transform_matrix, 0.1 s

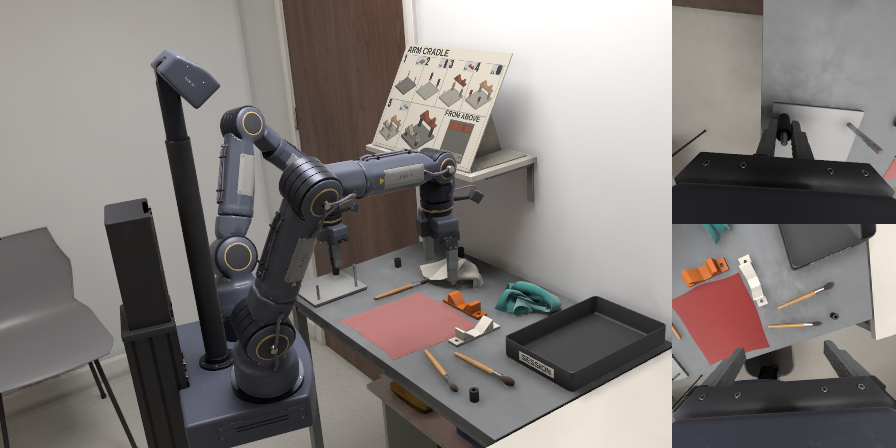R 462 -188 242, 0 0 -100, 0 -100 0, 110. L 369 372 51, 0 -1 -100, 26 -97 1, 19. Base. Camera -104 -1548 913, 23 91 -35, 95 -28 -11
right matrix: 1.000 0.000 -0.002 0.462 0.000 -1.000 0.000 -0.188 -0.002 0.000 -1.000 0.242; gripper: 0.110
left matrix: 0.967 0.257 0.002 0.369 0.257 -0.966 -0.005 0.372 0.000 0.006 -1.000 0.051; gripper: 0.019
base: 0.000 0.000 0.000

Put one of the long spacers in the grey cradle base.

right matrix: 1.000 0.000 -0.001 0.462 0.000 -1.000 0.000 -0.189 -0.001 0.000 -1.000 0.242
left matrix: 0.966 0.257 0.002 0.369 0.257 -0.966 -0.006 0.372 0.001 0.006 -1.000 0.047; gripper: 0.010
